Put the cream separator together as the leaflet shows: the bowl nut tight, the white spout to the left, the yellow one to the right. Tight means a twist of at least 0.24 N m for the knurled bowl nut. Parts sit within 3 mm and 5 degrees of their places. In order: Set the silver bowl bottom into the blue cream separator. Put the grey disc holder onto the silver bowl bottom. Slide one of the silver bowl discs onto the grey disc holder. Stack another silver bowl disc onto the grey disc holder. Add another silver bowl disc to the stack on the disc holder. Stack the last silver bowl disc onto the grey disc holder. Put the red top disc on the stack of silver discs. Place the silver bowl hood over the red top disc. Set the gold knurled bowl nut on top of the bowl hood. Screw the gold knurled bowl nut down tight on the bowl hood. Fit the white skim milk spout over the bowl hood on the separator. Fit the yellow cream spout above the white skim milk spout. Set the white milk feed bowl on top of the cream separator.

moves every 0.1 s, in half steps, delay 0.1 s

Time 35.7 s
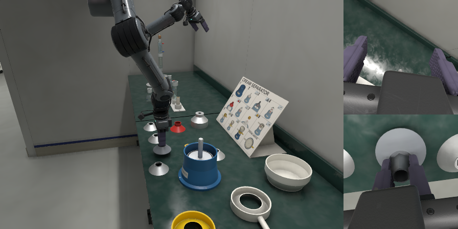C525 R487650491499600501522501403025e468527439 L551543676554575538558499419094e446549661

R505434495
R508440490
R517442479
R524444471
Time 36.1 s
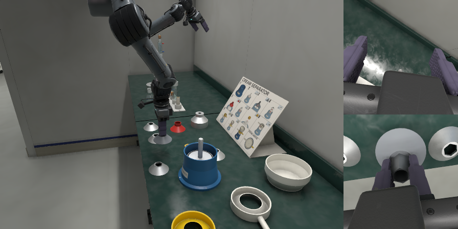C525 R489636489499600501522501403025e469518433 L551543676554575538558499419094e446549661

R529448468
R531452467
R533452467500502500500
R533450467
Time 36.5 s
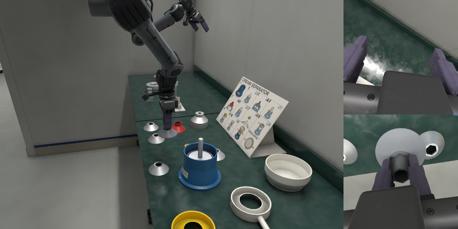C525 R495624482499600501522501402025e472507428 L551543676554575538558499419094e446549661

R533452467
R532456465
R534460462
R537464459
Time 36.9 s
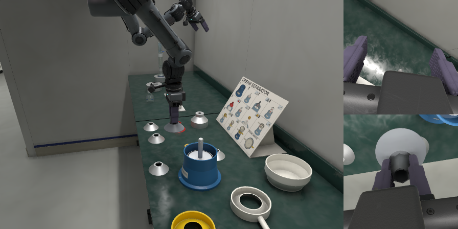C525 R502614474499600501521501402025e473496425 L551543676554575538558499419094e446549661

R542474456
R546486453
R547494451
R547498451
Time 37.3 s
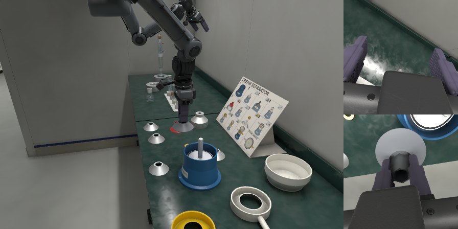C525 R512609464499600501521501402025e474489424 L551543676554575538558499419094e446549661

R547498451
R543498452
R540498457
R536500464
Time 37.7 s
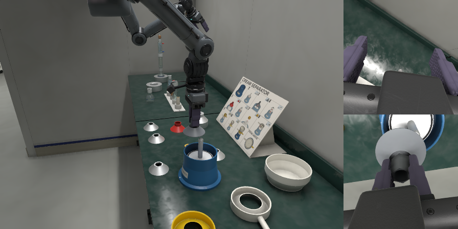C525 R522609453499600501521501402025e475488424 L551543676554575538558499419094e446549661

R525508475
R513514486
R507514494
R504512499
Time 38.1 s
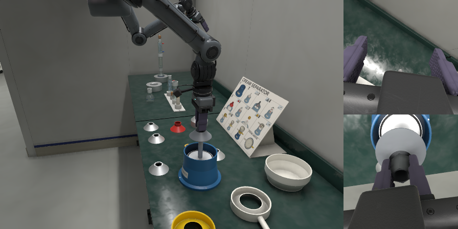C525 R527611448499600501521501402025e475491425 L551543676554575538558499419094e446549661

hold
hold
hold
R500502500
hold
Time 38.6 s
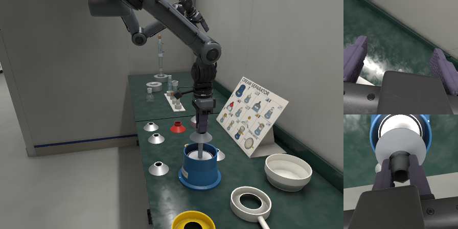C525 R527612448499600501521501402025e476493425 L551543676554575538558499419094e446549661

R500504500
R500506500
R500508500
R500510500
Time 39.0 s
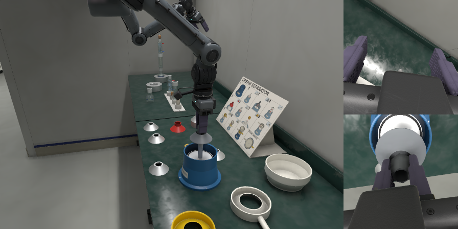C525 R527613448499600501521501402025e476494426 L551543676554575538558499419094e446549661

R500510500
R500510498
R500510498
R500510500
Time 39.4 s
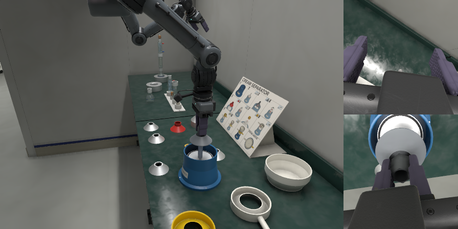C525 R527615448499600501521501402025e476495426 L551543676554575538558499419094e446549661

R502508500
R502508500
R500510500
R500510500
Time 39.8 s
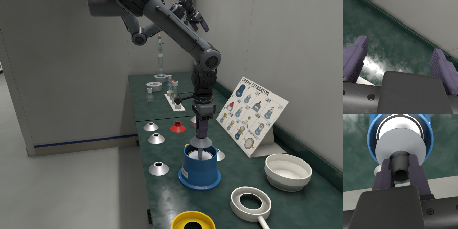C525 R527617448499600501521501402025e476497427 L551543676554575538558499419094e446549661

R500510500
R500510500
R500510500
R500510500e507502502
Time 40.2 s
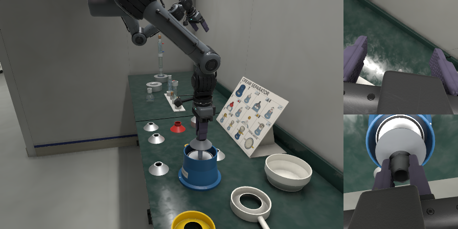C525 R527620448499600501521501402025e476499427 L551543676554575538558499419094e446549661

R500510500
R502508500
R500510500
R500512498
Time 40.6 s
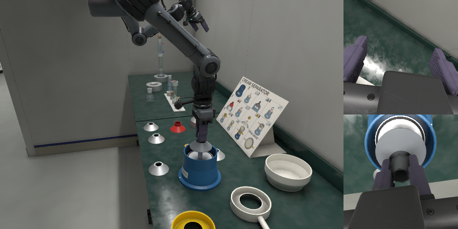C525 R527622448499600501521501402025e477500428 L551543676554575538558499419094e446550661

R500512498
R500510498
R498510500
R498510500
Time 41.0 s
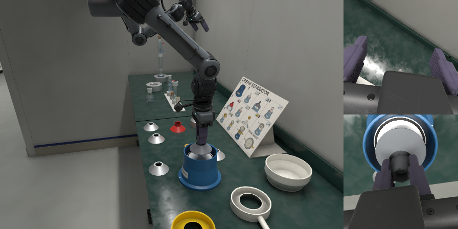C525 R527624448499600501521501402025e477502428 L551543676554575538558499419094e446550661

R500512498
R500512498
R500510500
R500510500
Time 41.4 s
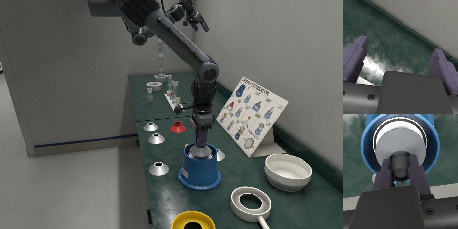C525 R527627448499600501521501402025e478504429 L551543676554575538558499419094e446550661

R500512500
R500512500
R500510500
R500508500
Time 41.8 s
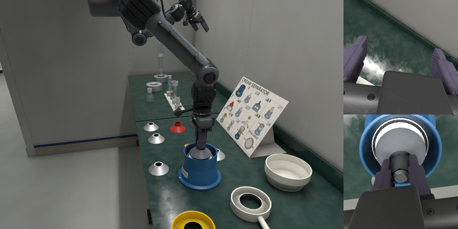C525 R527630448499600501521501402025e478506430 L551543676554575538558499419094e446550661

R500508500
R500510500
R500510500
R500510500
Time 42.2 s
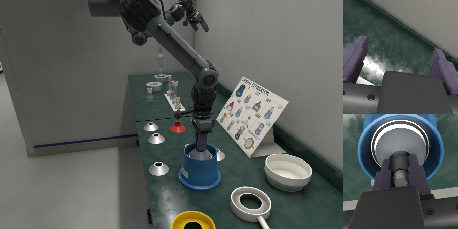C525 R527632448499600501521501402025e478508431 L551543676554575538558499419094e446550661

R502510500
R502510500
R500508500
R500506500
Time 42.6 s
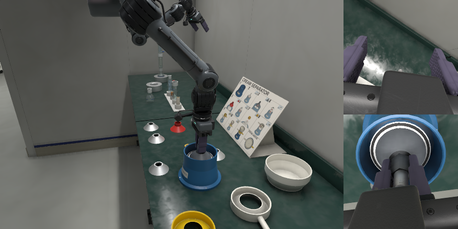C525 R527634448499600501521501402025e478510432 L551543676554575538558499419094e446550661

R500500500
hold
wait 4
R500500500500500500518
hold
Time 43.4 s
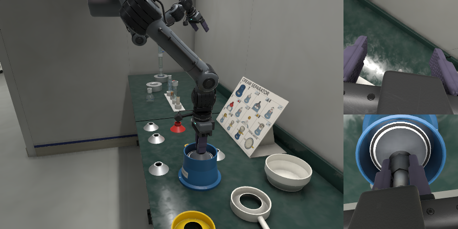C525 R527634448499600501521501402025e478510432 L551543676554575538558499419094e446550661

hold
hold
hold
hold
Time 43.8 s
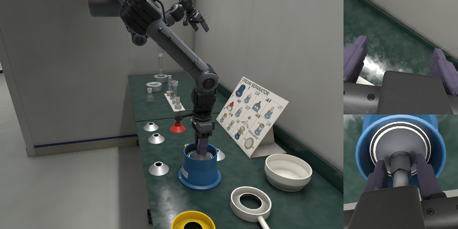C525 R527634448499600501521501402043e478510432 L551543676554575538558499419094e446550661

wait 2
R500492500
R500482498
R498470499
R499458502
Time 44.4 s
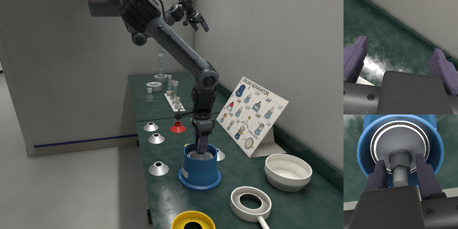C525 R527630448499600501521501402043e478507430 L551543676554575538558499419094e446550661

R503448505
R509446510
R514460521500504500500
R519476534500506500500
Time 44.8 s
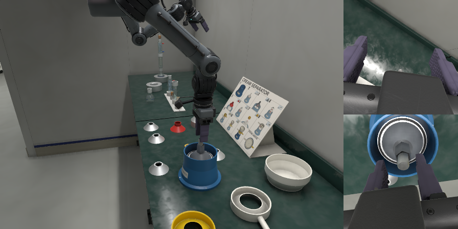C525 R528620450499600501521501402043e477501428 L551543676554575538558499419094e446550661

R527490547500508500500
R533500556500510500500
R534508559500510500500
R535510557500508500500
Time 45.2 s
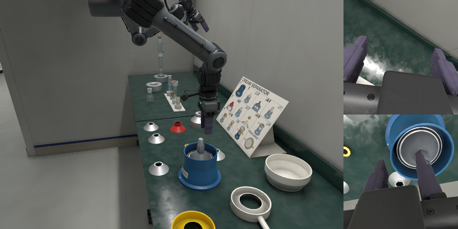C525 R534619460500600501514501401043e480505430 L551543676554575538558499419094e446550661

R534514553500508500500
R532520552500510500500
R527530549500508500500
R526540543500506500500
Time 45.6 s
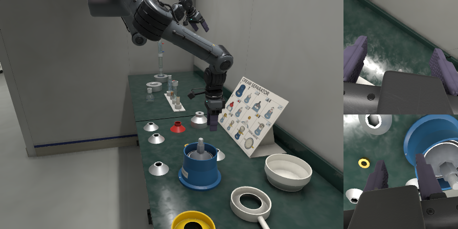C525 R542623472500600501507501400043e486515438 L551543676554575538558499419094e446550661

R522548538500508500500
R522552536500508500500
R522554536500506500500
R521556534500506500500
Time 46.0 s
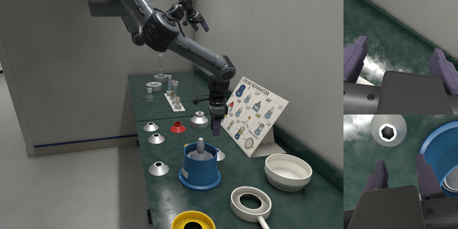C525 R547634481499600501502501400043e491524448 L551543676554575538558499419094e446550661

R515560525500504498500
R511560518500502498500
R504558509
R501554506
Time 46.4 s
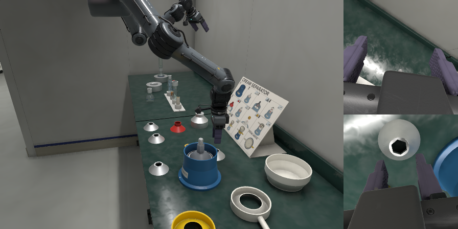C525 R550647486499600501499501400043e495532459 L551543676554575538558499419094e446550661

R498546500
R500534500
R502524500
R502516500
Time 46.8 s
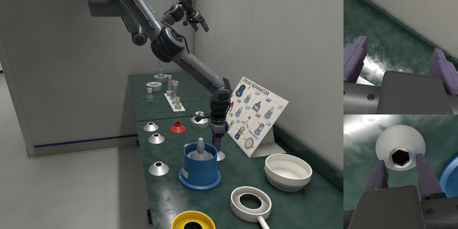C525 R550656486499600501499501400043e496537467 L551543676554575538558499419094e446550661

hold
hold
R500500500
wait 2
R498502500
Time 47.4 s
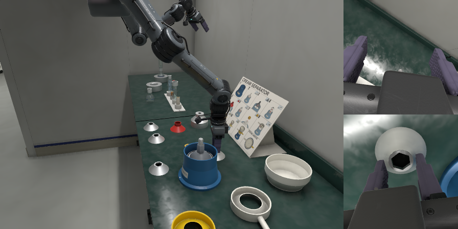C525 R550658486500600501499501400043e497537469 L551543676554575538558499419094e446550661

R498506500
R498508500
R500506500
R502506500
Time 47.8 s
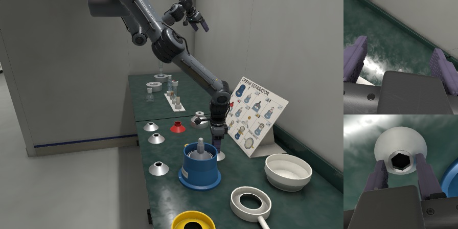C525 R549659486500600501499501400043e497538470 L551543676554575538558499419094e446550661

R502506501
R500504502
R498504500
hold
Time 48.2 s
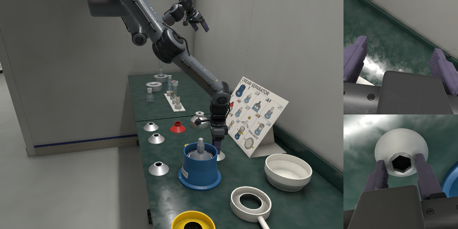C525 R550660486500600501499501400043e497538471 L551543676554575538558499419094e446550661

R500502500
hold
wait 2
R500502500
hold
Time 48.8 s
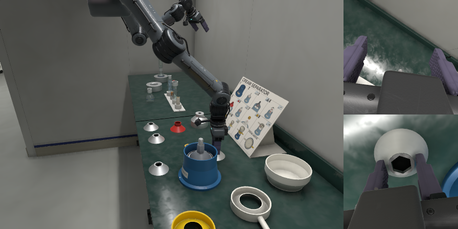C525 R550660486500600501499501400043e497539471 L551543676554575538558499419094e446550661

R498502500
hold
hold
R500504500
hold
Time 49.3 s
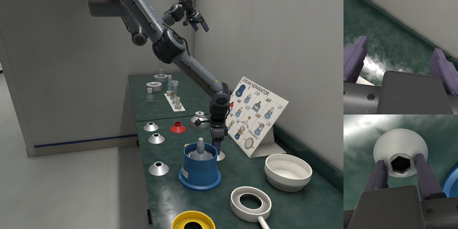C525 R550661486500600501499501400044e497539472 L551543676554575538558499419094e446550661

R500500500
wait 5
R500498500
R500496500
hold
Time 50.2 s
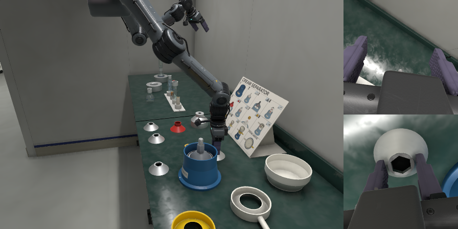C525 R550661486500600501499501400043e497539472 L551543676554575538558499419094e446550661

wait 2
R502498500
R502498501500502500497
R500498502500502500508
hold
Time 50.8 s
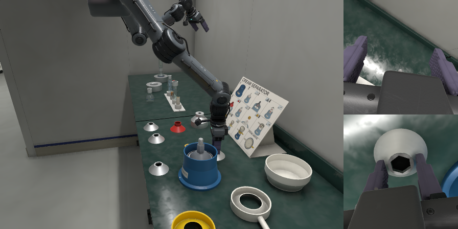C525 R550660486500600501499501400043e497538471 L551543676554575538558499419094e446550661

R500500498
hold
R502500500500500500497
hold
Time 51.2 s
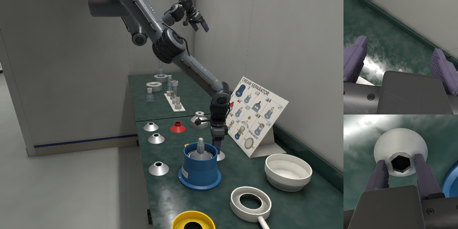C525 R550660486500600501499501400041e497538471 L551543676554575538558499419094e446550661

hold
hold
R498500500500500500497
hold
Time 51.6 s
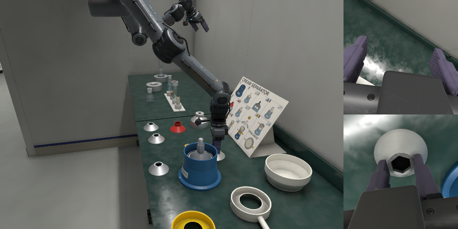C525 R550660486500600501499501400037e497538471 L551543676554575538558499419094e446550661

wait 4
R500498500
R500496500
R500494498
R500492498
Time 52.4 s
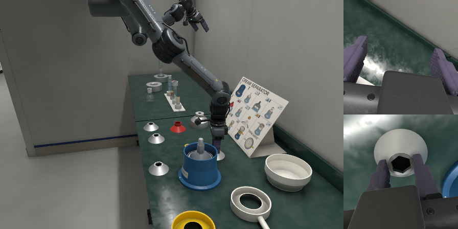C525 R550660486500600501499501400037e497538471 L551543676554575538558499419094e446550661

R500490500
R500490502
R500492500
hold
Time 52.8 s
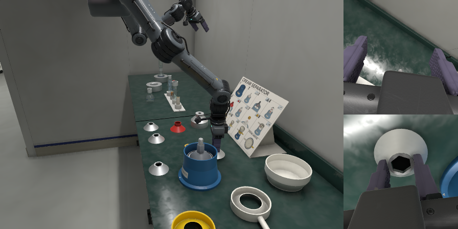C525 R550658486500600501498501400037e496538468 L551543676554575538558499419094e446550661

hold
hold
R500494500
R500486500
R500476500
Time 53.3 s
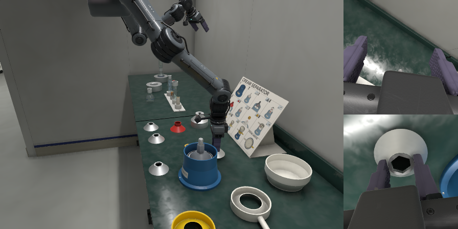C525 R550656486500600501499501400037e496537467 L551543676554575538558499419094e446550661

R500468500
R500458498
R502448500
R501446498
